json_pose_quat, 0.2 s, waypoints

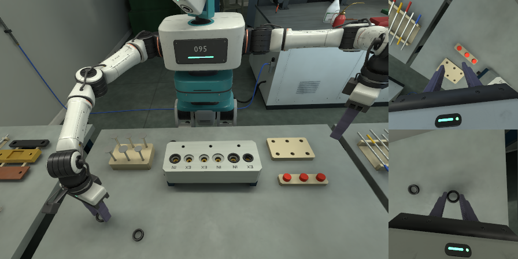R 655 -318 44, 10 -4 -99, -32 -95 0, 40. L 418 445 228, 0 0 -100, 78 -63 0, 55. Base. Camera 861 58 664, -70 -11 -71, -9 99 -7
{"right": {"position": [0.655, -0.318, 0.044], "rotation": [0.011, 0.985, -0.164, 0.054], "gripper": 0.040}, "left": {"position": [0.418, 0.445, 0.228], "rotation": [0.001, -0.902, -0.431, 0.000], "gripper": 0.055}, "base": [0.000, 0.000, 0.000]}

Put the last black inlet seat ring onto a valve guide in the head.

{"right": {"position": [0.635, -0.277, 0.069], "rotation": [0.010, 0.981, -0.190, 0.049], "gripper": 0.030}}
